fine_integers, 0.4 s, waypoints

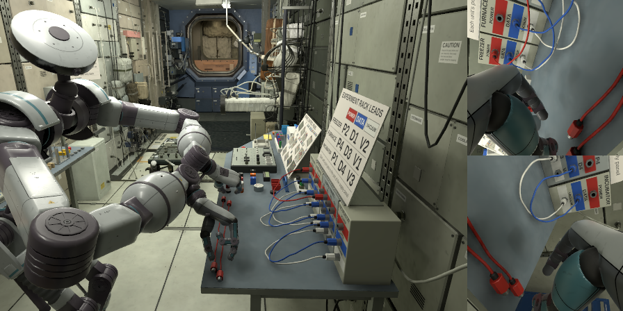R 665 -244 74, 6 -64 -77, 100 9 0, 19, tips 21 31 153, 22 86 155, 9 55 92. L 665 205 72, 3 64 -77, -100 3 -1, 18, tips 21 -31 153, 23 -85 155, 9 -54 93. Base. Camera 746 -1047 653, -5 95 -32, 100 5 -1
66541,-24384,7448,17272,18834,-6284,1912,2109,3060,15288,2242,8562,15484,884,5462,9231,66522,20456,7250,-17870,18432,6376,1840,2102,-3066,15297,2297,-8511,15476,870,-5382,9255,0,0,0

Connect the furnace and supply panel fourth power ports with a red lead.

66155,-25023,6932,17678,18488,-6525,1938,2163,2982,15290,2203,8605,15469,877,5478,9218,66240,20220,6781,-18315,18033,6713,1843,2102,-3000,15333,2262,-8509,15525,868,-5390,9273,5,-5,-1
